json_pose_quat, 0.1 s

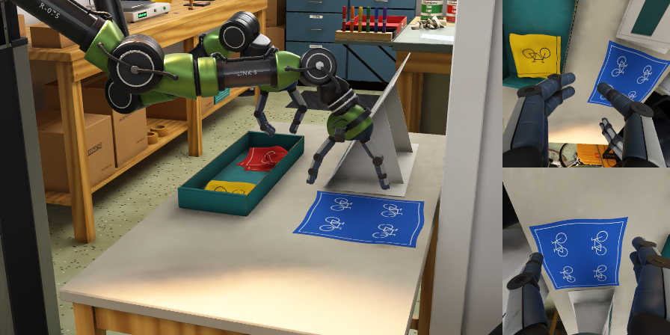R 739 39 122, -1 0 -100, -100 -3 1, 126, tips 0 -75 145, 12 73 147, -12 74 147. L 557 181 174, 10 0 -99, 97 21 10, 32, tips 0 25 145, 12 -24 146, -12 -24 147. Base. Camera 1002 -1277 621, -32 89 -34, 94 33 -1
{"right": {"position": [0.739, 0.039, 0.122], "rotation": [0.002, 0.719, -0.695, -0.002], "gripper": 0.126, "thumb": [0.000, -0.075, 0.145], "index": [0.012, 0.073, 0.147], "middle": [-0.012, 0.074, 0.147]}, "left": {"position": [0.557, 0.181, 0.174], "rotation": [0.042, 0.627, 0.777, 0.031], "gripper": 0.032, "thumb": [0.000, 0.025, 0.145], "index": [0.012, -0.024, 0.146], "middle": [-0.012, -0.024, 0.147]}, "base": [0.000, 0.000, 0.000]}

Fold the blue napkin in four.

{"right": {"position": [0.739, 0.039, 0.096], "index": [0.012, 0.074, 0.146], "middle": [-0.012, 0.074, 0.146]}, "left": {"position": [0.557, 0.180, 0.148]}}
